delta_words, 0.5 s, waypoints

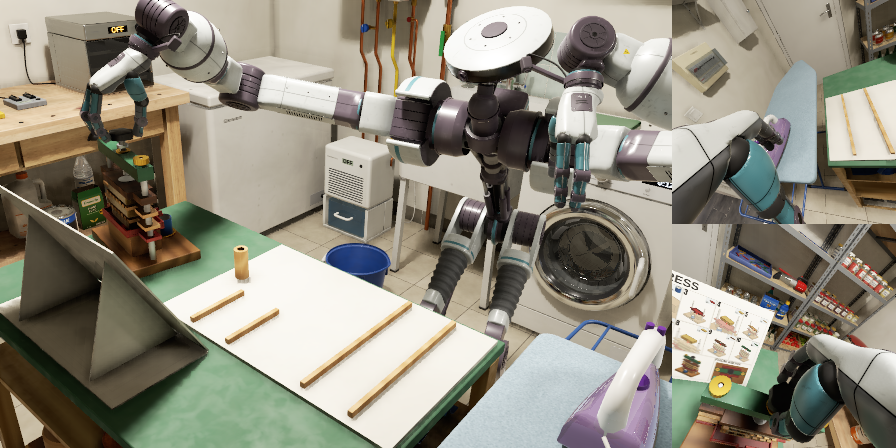R -447 393 1227, 1 100 0, -89 0 -45, 46, tips 21 24 153, 34 90 154, 9 91 154. L 412 398 997, 0 100 0, 18 0 98, 119, tips 21 14 152, 30 -130 154, 6 -130 154. Camera 684, 1 44 90, 100 -3 0

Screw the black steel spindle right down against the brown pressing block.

R left 1 near 1 cw 5 open 5t501497500i500503500m500503500 L left 1 near 1
